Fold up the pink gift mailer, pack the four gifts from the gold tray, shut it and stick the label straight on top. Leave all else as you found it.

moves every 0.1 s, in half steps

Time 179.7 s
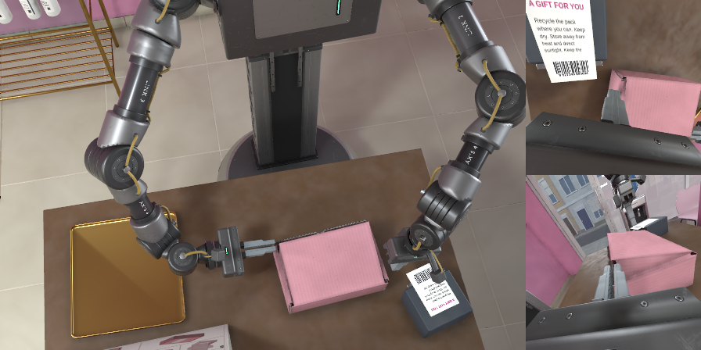C563 R493867391597516518516516403000e408801415 L563869378476597494405475481000e609773431

R485462486483498540500e467366459 L513476518479476518500
R491466485482498538500e477384472 L513486516477474520500
R508478488482498538500e492406477 L511492516475474521500
R524490496482498538500e508422478 L511494516475474521500
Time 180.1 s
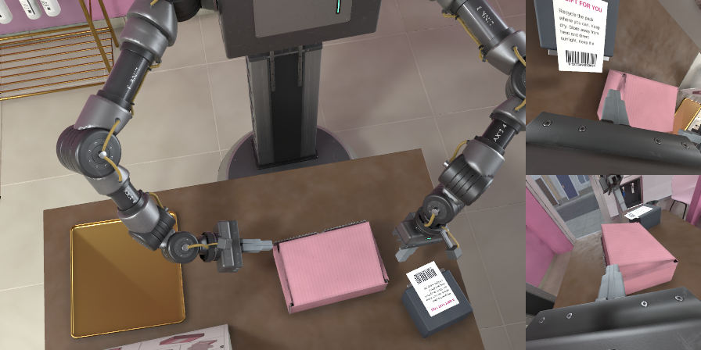C563 R491861389590542515513507401000e403778409 L566866382467591474413460470000e627777441

R536492500483498540500e517438481 L513492518475474521500
R541492501483498540500e523450482 L516494520475474521500
R540490499483498540500e533460480 L513496518475474521500
R538490499482500538500e539462479 L511498516475474521500
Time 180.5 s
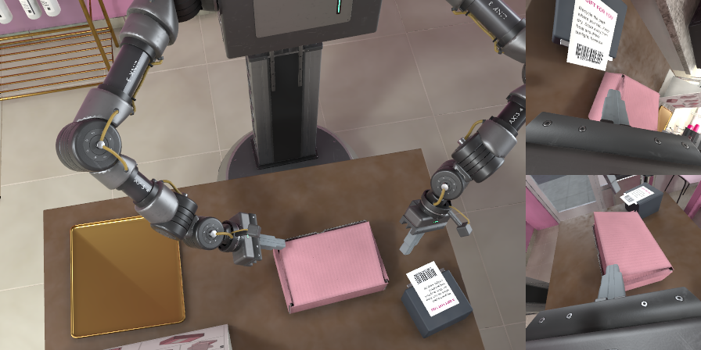C563 R498859389576565509513499401000e407768405 L568864385462580453425444464000e639783454

R536490500482500538500e543470480 L512498512475474521500
R538496499482500536500e555482478 L514500510475474521500
R552504495487498529500e575494475 L516502509473474521500
R566518495491498520500 L515508514473474521514
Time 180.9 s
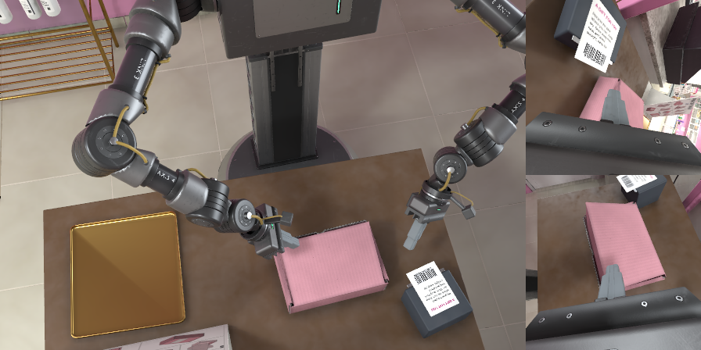C563 R507859388559581501515490402000e417764401 L571864387462565434441429463000e645793467

R572528492 L516506511475474521508
R564538495 L516508509475474521510
R538544506 L516508507475474519500
R511548516 L515512505473474519507
